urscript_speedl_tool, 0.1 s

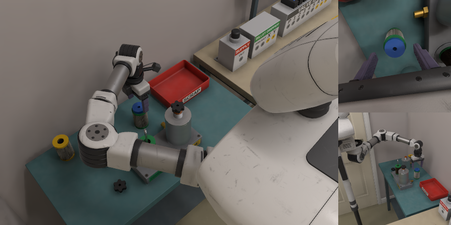R -152 962 828, 0 100 0, 65 0 -76, 78. Base. Camera 1091, -3 78 63, 100 4 0

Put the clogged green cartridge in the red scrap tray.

speedl(in_tool([-0.006, 0.010, -0.212, 0.00, 0.00, 0.00]), a=5)
rq_move(74)
set_base([0.000, 0.000, 0.00])
